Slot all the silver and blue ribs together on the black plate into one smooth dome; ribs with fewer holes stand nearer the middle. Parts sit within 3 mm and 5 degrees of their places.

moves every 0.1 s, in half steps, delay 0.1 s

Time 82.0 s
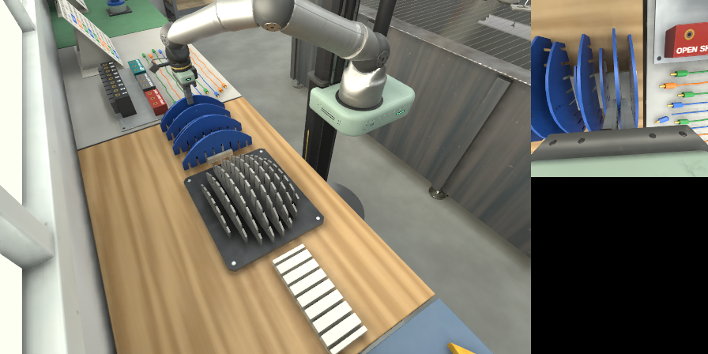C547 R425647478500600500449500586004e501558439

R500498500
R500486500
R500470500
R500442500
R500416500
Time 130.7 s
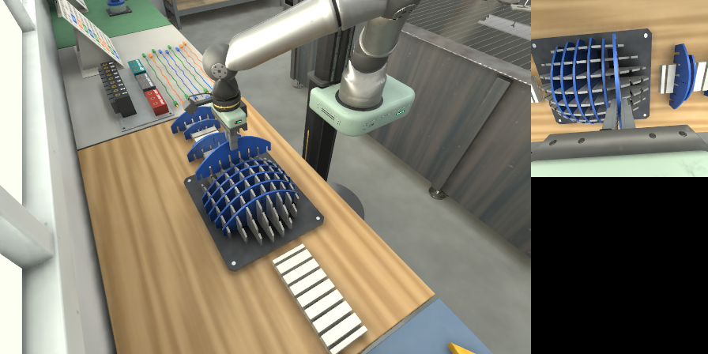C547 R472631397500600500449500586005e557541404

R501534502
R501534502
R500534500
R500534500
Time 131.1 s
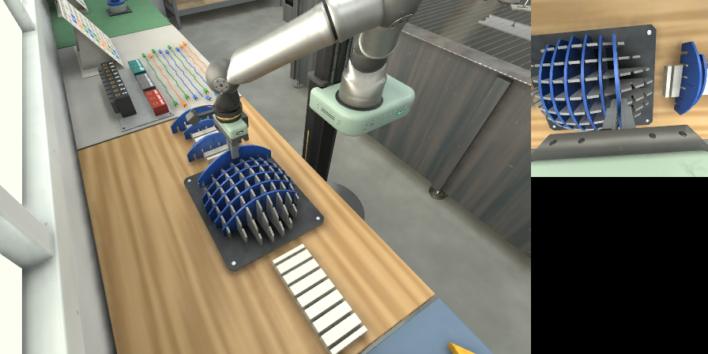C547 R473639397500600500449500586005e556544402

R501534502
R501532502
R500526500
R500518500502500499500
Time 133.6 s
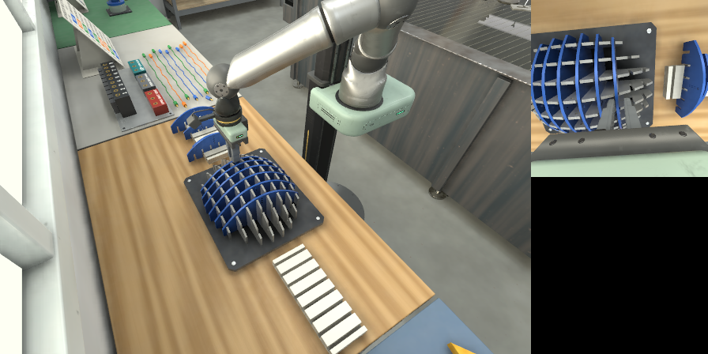C547 R472639398500600500449500586016e554544402

R457478592e459488526
R450496606e445494530
R448506610e437500531
R448510610e433504532
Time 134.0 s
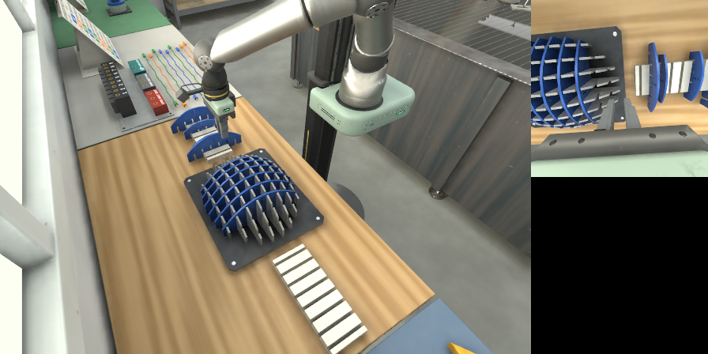C547 R462634419500600500449500586016e547541409

R448512610e431508536
R449514612e429512540
R449516612e428516541
R448516610e426520545
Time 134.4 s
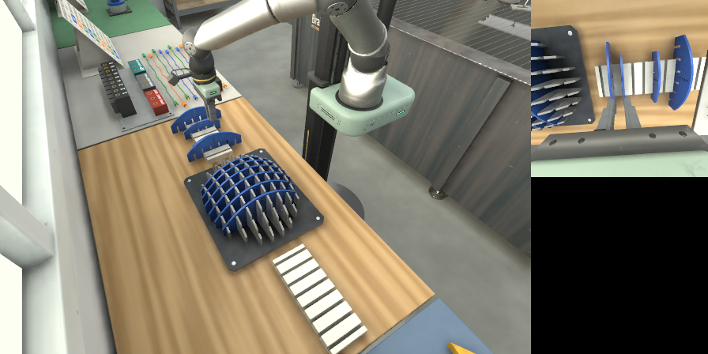C547 R450637443500600500449500586016e531542417

R447516609e428524551
R451516605e434526552
R457514595e441526551
R469512569e456520538
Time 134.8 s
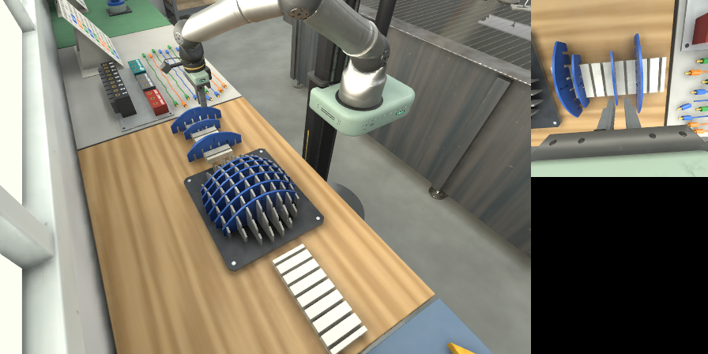C547 R439641467500600500449501586016e515548428

R480506542
R491502518
hold
R500500500
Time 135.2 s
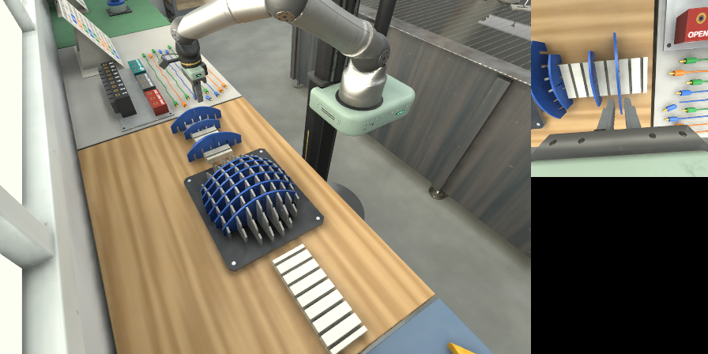C547 R435642475500600500449500586016e508551434

hold
R499502498
R489510493
R480520488
R474540485
R474552485
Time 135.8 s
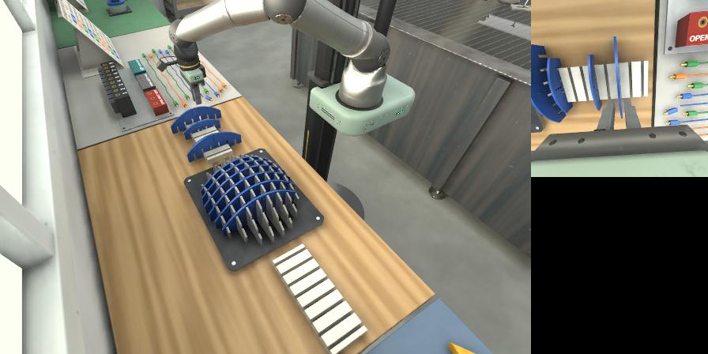C547 R433645474500600500449500586016e507553434

R484548490
R496534498
R500518500
R500506500500500500484
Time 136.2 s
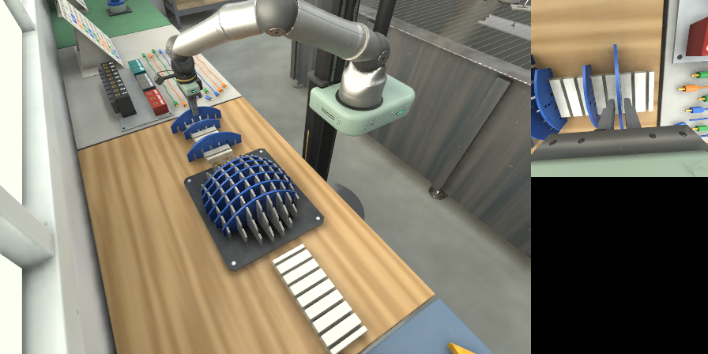C547 R429654472500600500449500586016e503559434

hold
hold
hold
R500496500
R500484500
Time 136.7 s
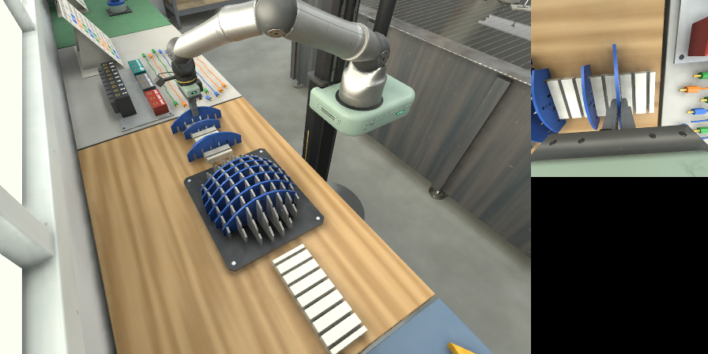C547 R429655472500600500449500586005e502560434

R500466500
R500438500e516476497
R500414497e523466499
R505398491e531456500
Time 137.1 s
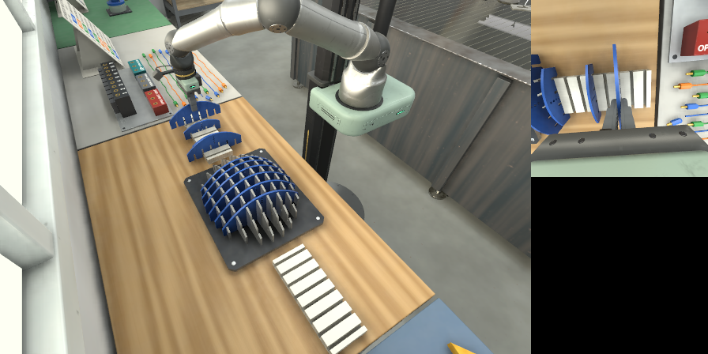C547 R429648472500600500449500586005e504556434

R515400477e538454492
R532428445e552458472
R547460415e564464455
R555480400e569470448
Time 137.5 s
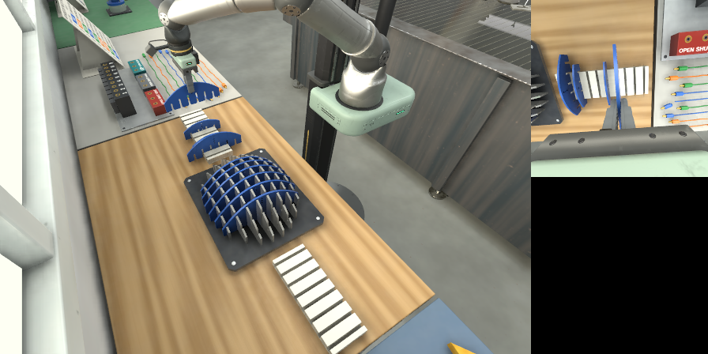C547 R433628465500600500449500586005e514546431

R560488396e572474449
R560492394e573478453
R562494392e574482457
R562492392e572484461
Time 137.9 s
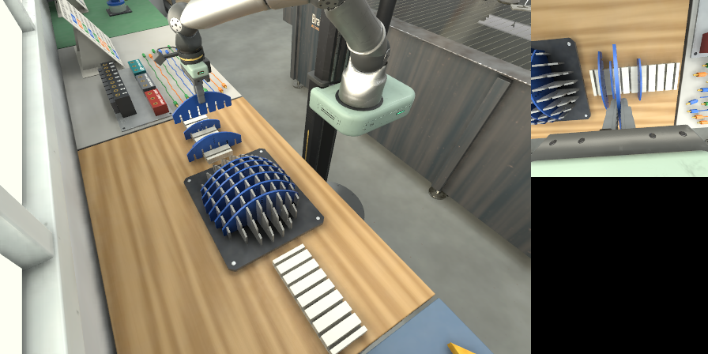C547 R446624442500600500449500586005e530540420

R560492394e570488466
R560492394e568492470
R560492394e567496471
R560492394e564500473
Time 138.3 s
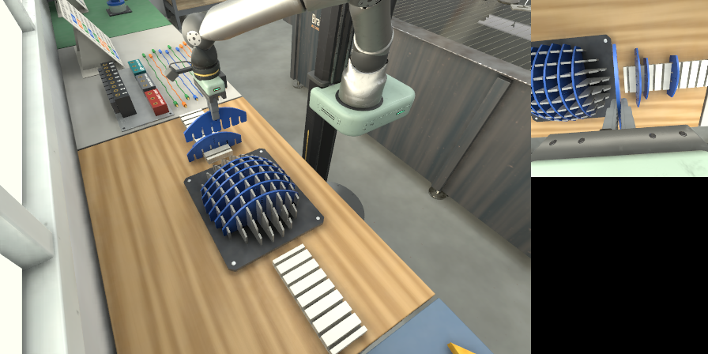C547 R460623419500600500450500586005e546538412

R560494394e561502476
R560492394e556506477
R560492394e552508478
R560492394e547512479
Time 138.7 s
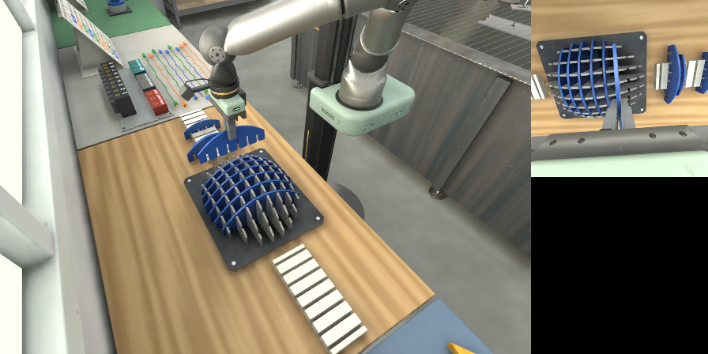C547 R472621398500600500449500586005e560538406

R560492394e545516479
R562496392e540518480
R558504400e532522479
R545530422e521528475
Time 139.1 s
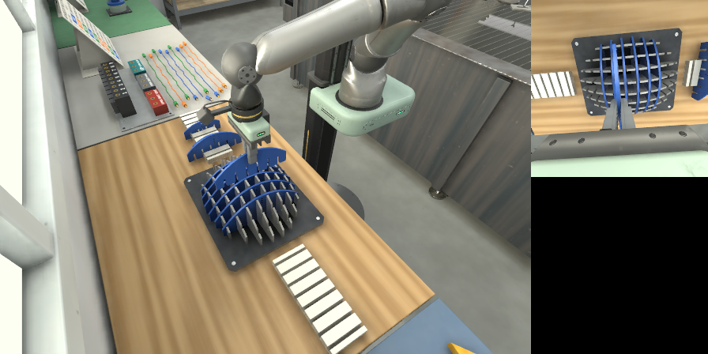C547 R488620371500600500449500586005e571542402

R531552446e511532475
R514552473
R504540492
R500520500
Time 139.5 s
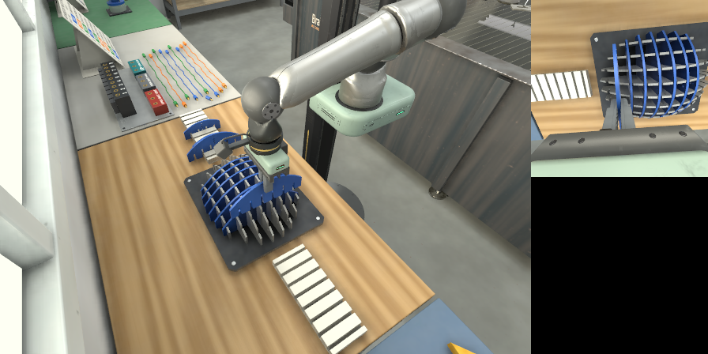C547 R495629358500600500449500586005e574548397

hold
hold
hold
R498512501
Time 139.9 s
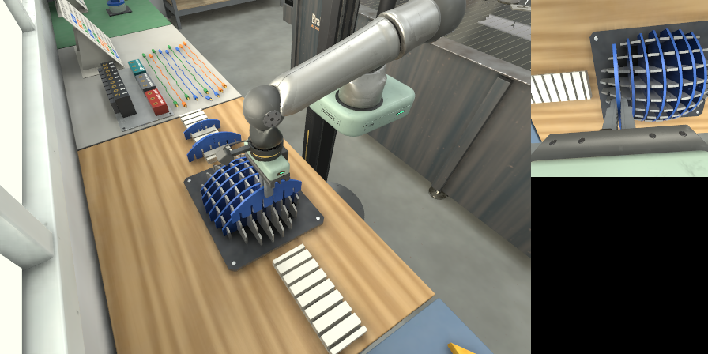C547 R496632358500600500449500586005e574549396

R498526501
R499534498
R500534500
R500534500
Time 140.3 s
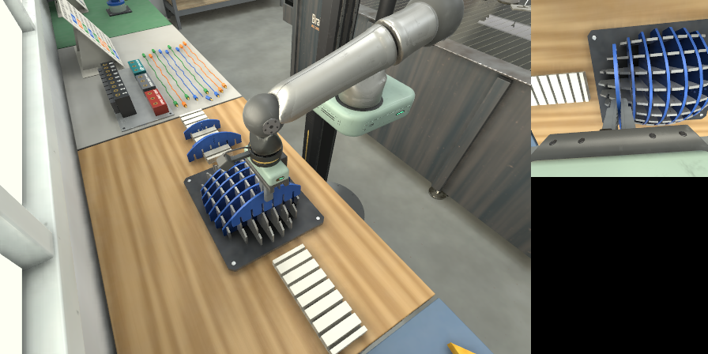C547 R495637358500600500449500586005e573551395

R500534500
R500534500e497520487
R500534500
R500534500
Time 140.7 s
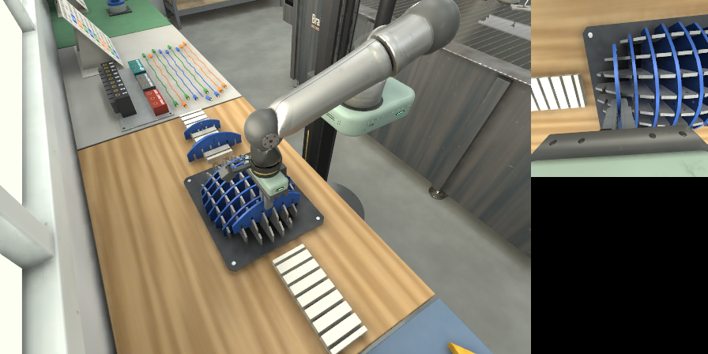C547 R495644358500600500449500586005e572554393

R501534502
R501526502
R500516500
R500508500
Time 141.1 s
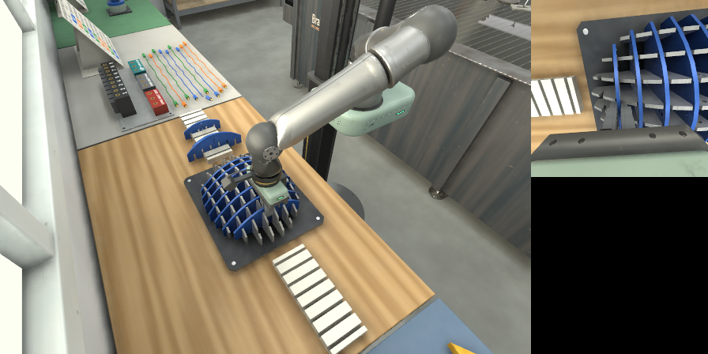C547 R495652358500600500449500586005e572557391

hold
hold
R500500500500500500511
hold
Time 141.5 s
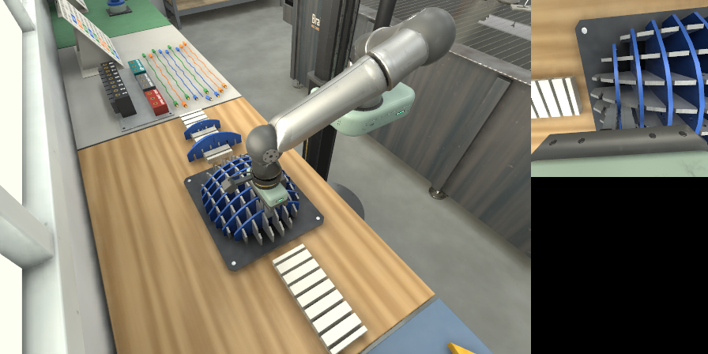C547 R495653358500600500449500586005e571558391

hold
hold
R500492500
R500476500
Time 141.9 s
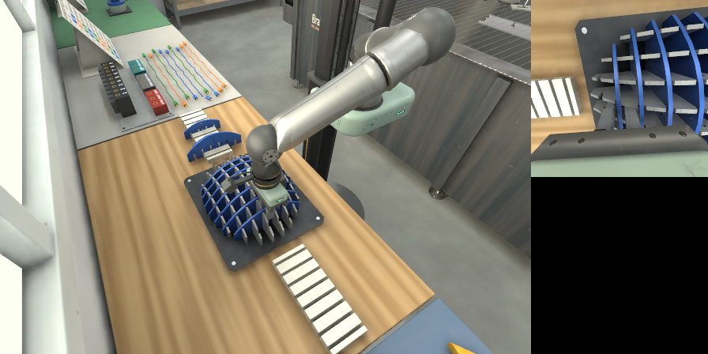C547 R495653358500600500449500586016e571558391

R500450500
R500422503e511468517
R493416516e507464521
R482434538e496464524
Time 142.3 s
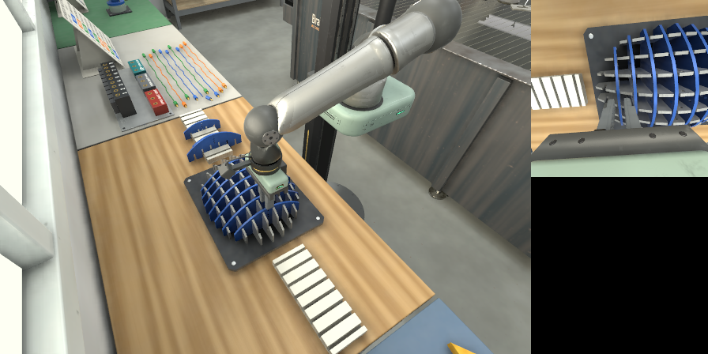C547 R495639358500600500449500586016e573553393

R469460567e486466524
R458484591e475472523
R450502603e465476521
R448510607e460482520
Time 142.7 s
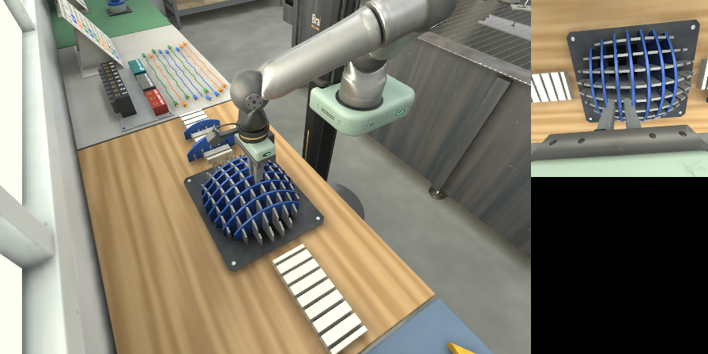C547 R487632375500600499449500586016e570545399

R450512606e457486520
R453512606e451488519
R450514606e447490520
R450516606e443496521
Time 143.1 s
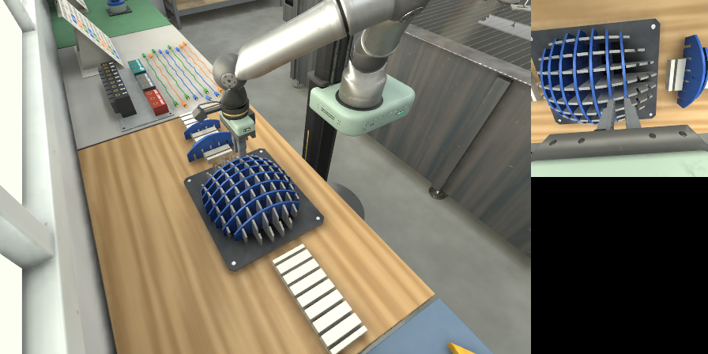C547 R476635399500600499449501586016e560541403

R451518605e441500523
R451518605e437504524
R452518602e435506525
R455520597e436508527
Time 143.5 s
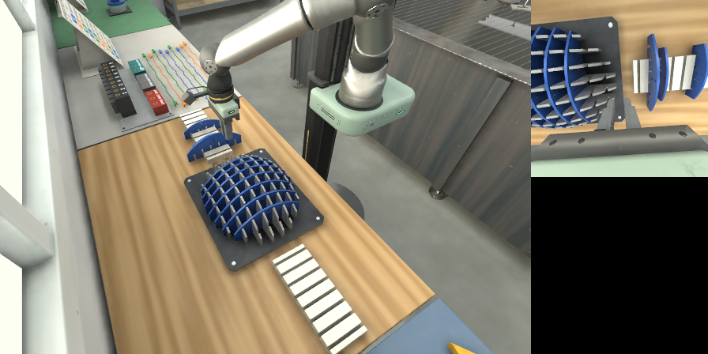C547 R464639422500600500449501586016e547541408

R464516579e447510523
R475510554
R487506529
R495502509
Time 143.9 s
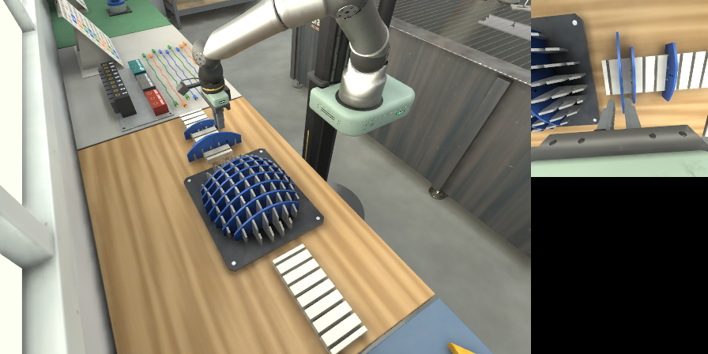C547 R457642437500600500449500586016e535543413

R498500501
hold
hold
R489508493
R480520488
